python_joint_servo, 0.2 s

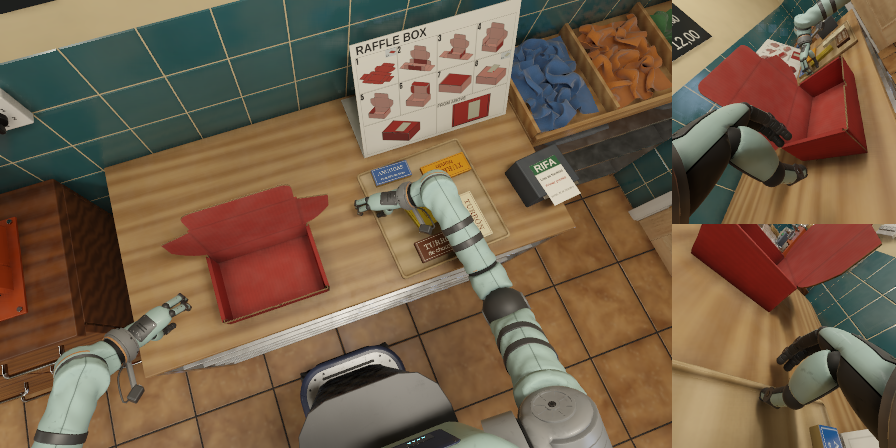R joints 33 23 -7 76 92 -87 -31, 538 -168 24, 9 19 -98, 40 89 21, 35, tips 14 16 105, 17 63 105, 3 63 105. L joints 13 82 -16 112 126 -50 -32, 421 306 152, 15 -22 -97, -54 80 -26, 35, tips 12 -16 104, 18 -63 105, 3 -64 105. Torso joints 310. Base. Camera 251 31 1010, 28 -10 -95, -33 -94 1
right.servo_j([0.573, 0.402, -0.128, 1.330, 1.603, -1.513, -0.543])
right.gripper.move(0.035)
right.move_thumb(0.014, 0.016, 0.105)
right.move_index(0.017, 0.063, 0.105)
right.move_middle(0.003, 0.063, 0.105)
left.servo_j([0.220, 1.426, -0.282, 1.947, 2.208, -0.866, -0.553])
left.gripper.move(0.035)
left.move_thumb(0.012, -0.016, 0.104)
left.move_index(0.018, -0.063, 0.105)
left.move_middle(0.003, -0.064, 0.105)
torso.move(0.310)
base.move(0.000, 0.000, 0.000)

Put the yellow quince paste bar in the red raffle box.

right.servo_j([0.571, 0.404, -0.106, 1.362, 1.615, -1.543, -0.515])
right.gripper.move(0.025)
right.move_thumb(0.014, 0.026, 0.104)
right.move_middle(0.003, 0.064, 0.105)
left.servo_j([0.215, 1.433, -0.275, 1.952, 2.212, -0.864, -0.553])
torso.move(0.308)
